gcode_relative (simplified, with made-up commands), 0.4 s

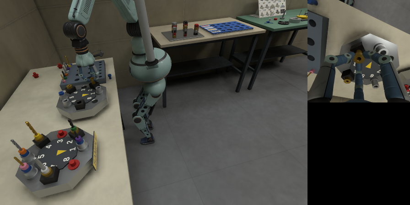R 250 385 987, -1 0 -100, -1 100 0, 20, tips 0 -19 146, 17 9 147, -14 8 146. Base. Camera -53 1188 1437, -3 -77 -63, -100 8 -5

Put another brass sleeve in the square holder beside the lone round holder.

G91 G1 X-0.1 Y-0.1 Z-16.4 A0.0 B0.0 C0.0 S5.4
